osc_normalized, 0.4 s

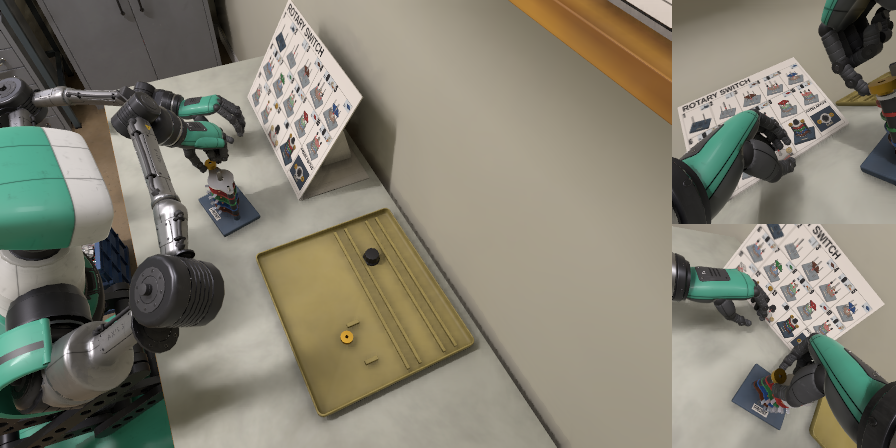R 486 106 131, 0 0 -100, 97 25 0, 13, tips 14 27 125, 15 64 126, 7 45 70, -10 42 62, -22 41 56. L 569 224 78, 50 -43 -75, -75 22 -63, 20, tips 15 -30 124, 21 -64 125, 4 -65 125, -12 -65 122, -27 -67 109. Base. Camera 432 -577 806, 27 51 -82, 89 -45 2

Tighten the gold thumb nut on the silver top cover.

[0.000, 0.000, 0.000, 0.000, 0.000, 0.000, 0.83, -0.094, 0.042, 0.000, 0.092, -0.037, 0.001, 0.000, 0.000, 0.000, 0.000, 0.000, 0.000, 0.000, 0.000, 0.000, 0.000, 0.000, 0.000, 0.000, 0.000, 0.000, 0.58, 0.000, 0.000, 0.000, 0.000, 0.000, 0.000, 0.000, 0.000, 0.000, 0.000, 0.000, 0.000, 0.000, 0.000, 0.000, 0.000, 0.000, 0.000]
